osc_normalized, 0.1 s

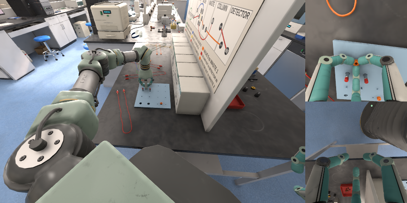R 326 -204 1032, 0 0 -100, 0 100 0, 41, tips 0 -29 146, 24 14 146, -24 14 146. L 566 463 831, 0 0 -100, 94 -34 0, 11, tips 0 14 132, 11 -7 132, -12 -7 132. Base. Head 37 46. Camera 90 49 1332, 56 42 -72, 60 -80 0

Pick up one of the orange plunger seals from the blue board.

[0.000, 0.000, 0.000, 0.000, 0.000, 0.000, 0.43, 0.000, 0.000, 0.000, 0.000, 0.000, 0.000, 0.000, 0.000, 0.000, 0.001, 0.000, 0.018, 0.000, 0.000, 0.000, 0.89, 0.000, 0.000, 0.000, 0.000, 0.000, 0.000, 0.000, 0.000, 0.000, 0.000, 0.000, 0.000, 0.000, 0.000]
